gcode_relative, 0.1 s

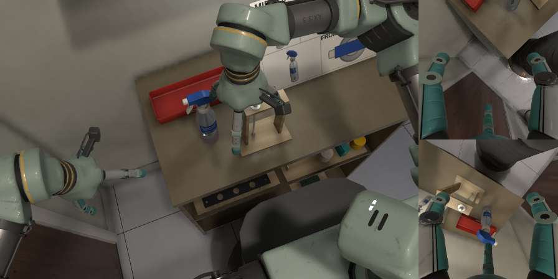R 379 62 316, 0 0 -100, 0 100 0, 142, tips 0 -82 147, 71 41 147, -71 41 147. L 371 391 263, 26 -17 -95, -28 -96 10, 142, tips 0 82 147, 71 -41 147, -71 -41 147. Base. Camera 83 176 883, 42 -5 -90, -32 -94 -10

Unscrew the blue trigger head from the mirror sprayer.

T2 G91 G1 X11.6 Y-5.7 Z-18.8 A-1.9 B-3.6 C-2.5 S142.1
